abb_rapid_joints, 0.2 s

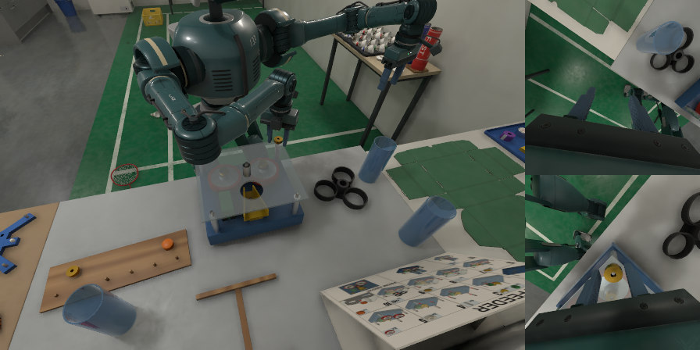R joints 90 11 -90 117 -90 90 164, 293 26 164, -1 0 -100, 85 52 -1, 42. L joints 105 73 -85 98 98 -109 22, 417 412 292, 0 0 -100, -7 -100 0, 60. Torso joints 357. Base. Camera 730 -407 693, -50 42 -76, 64 77 1
T_ROB_R: MoveAbsJ [89.6,10.8,-89.6,116.9,-89.8,90.4,164.4], vmax, fine, tool0;
T_ROB_R: g_MoveTo 42.2;
T_ROB_L: MoveAbsJ [105.4,73.3,-85.2,98.2,97.6,-108.6,22.3], vmax, fine, tool0;
T_ROB_L: g_MoveTo 59.7;
Set_torso [356.6];
Set_base [0.0,0.0,0.0];

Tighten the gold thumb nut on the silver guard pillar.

T_ROB_R: MoveAbsJ [89.6,11.0,-89.5,117.1,-90.1,90.2,158.5], vmax, fine, tool0;
Set_base [0.1,0.2,0.0];
